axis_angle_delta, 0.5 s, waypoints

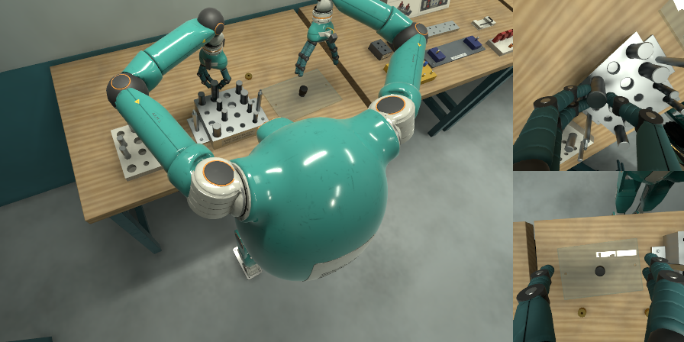R 372 -273 1047, -34 1 -94, 2 100 0, 126, tips 0 -75 146, 12 74 147, -12 74 147. L 467 69 995, 0 0 -100, -72 -70 0, 18, tips 0 18 145, 12 -18 146, -12 -18 146. Base. Camera -211 302 1771, 37 -26 -89, -43 -90 8

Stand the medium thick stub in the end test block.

right position: 0.0 0.0 0.0; middle: 0.0 0.0 0.0
left position: -0.2 0.4 -2.2; rotation: 0.10 -0.23 0.97 0.1; gripper: 0.3; thumb: 0.0 -1.7 -0.7; index: 0.0 1.3 -0.4; middle: 0.0 1.4 -0.5
base: 0.0 0.0 0.0
